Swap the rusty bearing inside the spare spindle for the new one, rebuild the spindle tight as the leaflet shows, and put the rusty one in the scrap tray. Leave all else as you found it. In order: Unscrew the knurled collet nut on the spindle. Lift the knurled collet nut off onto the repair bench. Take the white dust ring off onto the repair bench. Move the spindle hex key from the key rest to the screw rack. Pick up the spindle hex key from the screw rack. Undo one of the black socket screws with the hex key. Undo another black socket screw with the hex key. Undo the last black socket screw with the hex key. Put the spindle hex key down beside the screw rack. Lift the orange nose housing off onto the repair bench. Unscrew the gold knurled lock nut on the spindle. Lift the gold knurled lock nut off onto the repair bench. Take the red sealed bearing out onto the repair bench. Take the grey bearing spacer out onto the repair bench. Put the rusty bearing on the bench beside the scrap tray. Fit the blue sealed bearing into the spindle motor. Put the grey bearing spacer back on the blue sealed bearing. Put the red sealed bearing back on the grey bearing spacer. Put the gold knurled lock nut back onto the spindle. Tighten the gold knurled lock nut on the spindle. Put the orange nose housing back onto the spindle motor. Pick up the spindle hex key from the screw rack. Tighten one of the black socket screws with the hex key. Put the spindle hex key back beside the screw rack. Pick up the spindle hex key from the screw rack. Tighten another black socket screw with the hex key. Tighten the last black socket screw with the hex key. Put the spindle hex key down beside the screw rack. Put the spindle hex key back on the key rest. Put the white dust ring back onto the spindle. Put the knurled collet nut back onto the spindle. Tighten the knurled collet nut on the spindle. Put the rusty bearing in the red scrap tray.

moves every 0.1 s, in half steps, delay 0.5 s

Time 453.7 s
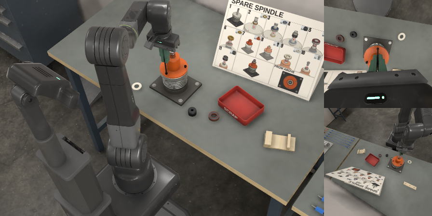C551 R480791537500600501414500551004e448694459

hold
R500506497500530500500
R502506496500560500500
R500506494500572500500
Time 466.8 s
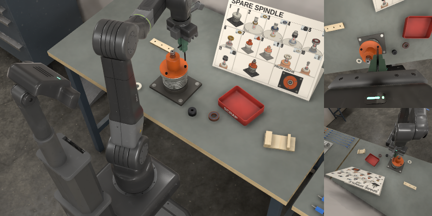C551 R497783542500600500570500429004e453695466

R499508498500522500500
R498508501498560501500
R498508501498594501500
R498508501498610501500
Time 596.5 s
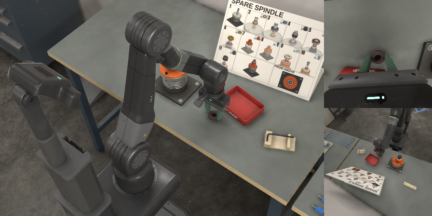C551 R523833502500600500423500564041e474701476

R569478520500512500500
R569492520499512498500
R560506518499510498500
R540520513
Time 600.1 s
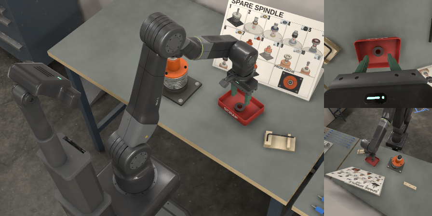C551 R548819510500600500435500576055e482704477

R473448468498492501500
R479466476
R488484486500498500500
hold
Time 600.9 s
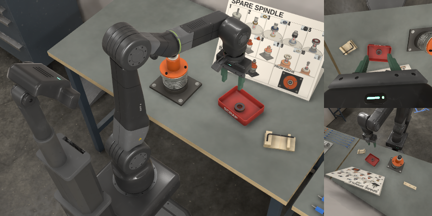C551 R537785498500600500424500565055e460695458

hold
hold
hold
hold
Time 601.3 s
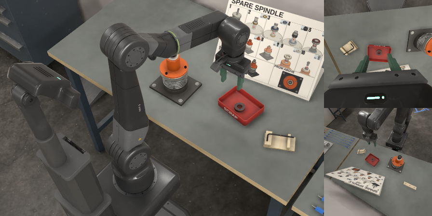C551 R537784497500600500423500564055e459695457

hold
hold
hold
hold
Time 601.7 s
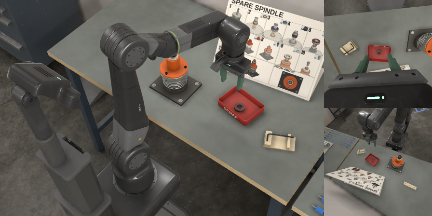C551 R537784497500600500423500564055e459695457

hold
hold
hold
hold
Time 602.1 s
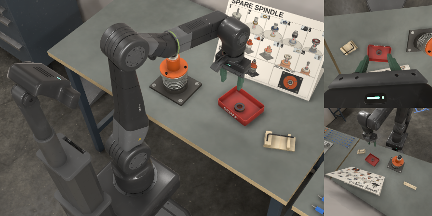C551 R537784497500600500423500564055e459695457

done
